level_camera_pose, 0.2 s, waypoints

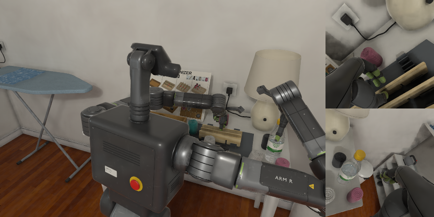R 453 506 692, 0 100 0, 88 0 47, 96, tips 15 -12 123, 21 106 124, 4 106 125, -13 107 122, -28 104 102. L 294 681 1008, 0 100 0, -39 0 -92, 18, tips 15 -31 124, 23 -63 125, 6 -63 125, -10 -40 66, -21 -39 60. Camera 738, -2 48 88, 100 4 0
R613626423500600500588500547096t500500500i500500500m500500500r500500500l500500500 L574670502500600500461500408018t500500500i500500500m500500500r500500500l500500500

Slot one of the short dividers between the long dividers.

L574672502500600501461501408017i500499500m501501500r500500501
